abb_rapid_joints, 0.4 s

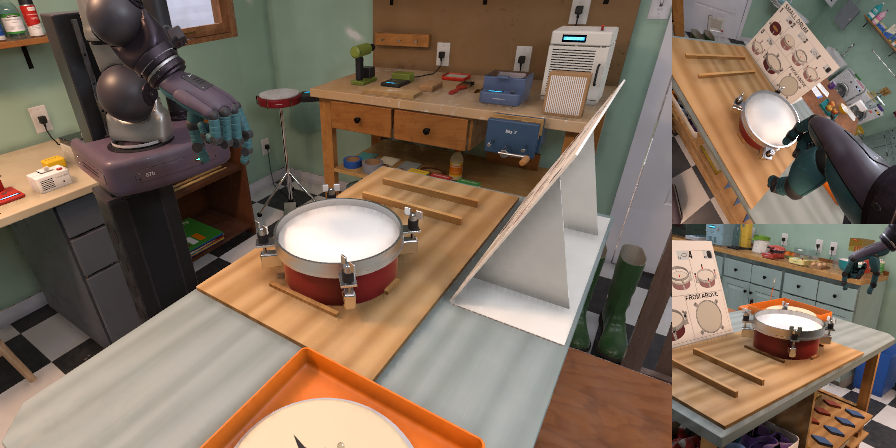R joints 58 0 42 123 45 41 -82, 429 0 222, 1 -1 -100, 81 58 0, 34, tips 14 13 124, 15 81 125, 7 44 73, -10 40 64, -21 39 59. Torso joints 754. Base. Camera 1039 -318 469, -64 58 -50, 69 72 -5
MoveAbsJ [57.8,0.0,42.4,122.9,45.4,40.8,-82.3], vmax, fine, tool0;
g_MoveTo 34.5;
Set_thumb [14.5,12.9,124.3];
Set_index [15.1,80.8,125.5];
Set_middle [6.6,44.0,73.3];
Set_ring [-9.6,39.5,64.4];
Set_little [-21.4,39.1,58.7];
Set_torso [753.9];
Set_base [0.0,0.0,0.0];

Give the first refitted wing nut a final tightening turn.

MoveAbsJ [58.4,-2.2,41.4,122.4,45.6,45.2,-83.2], vmax, fine, tool0;
g_MoveTo 69.8;
Set_thumb [14.5,-12.1,123.3];
Set_index [14.9,105.2,123.2];
Set_middle [6.6,44.1,73.3];
Set_ring [-9.6,40.5,65.4];
Set_little [-21.2,39.1,59.1];
Set_base [0.1,0.1,0.0];
